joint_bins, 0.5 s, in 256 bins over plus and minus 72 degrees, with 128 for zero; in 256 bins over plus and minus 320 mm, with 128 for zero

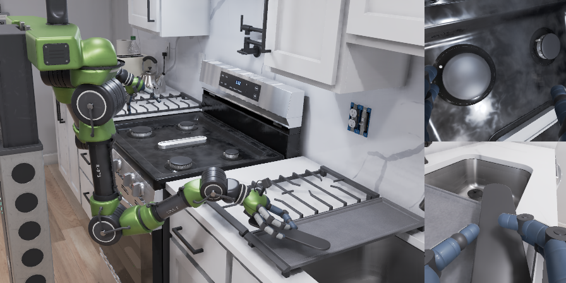R joints 37 -4 127 12 -56 84, 479 -577 81, 34 -87 -34, -89 -42 17, 33, tips 0 -27 144, 12 12 142, -12 35 147. L joints 52 27 110 50 -92 125, 521 597 121, 42 16 -89, 86 -37 34, 126, tips 0 75 145, 12 -74 147, -12 -74 147. Torso joints 561. Base. Camera -262 -1457 725, 46 82 -34, 88 -48 3

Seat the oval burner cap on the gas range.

98 116 139 112 130 143 37 128 128 128 128 128 128 128 128 128 128 128 128 128 128 128 255 128 128 128 128 128 128 128 128 128 128 128 128 128
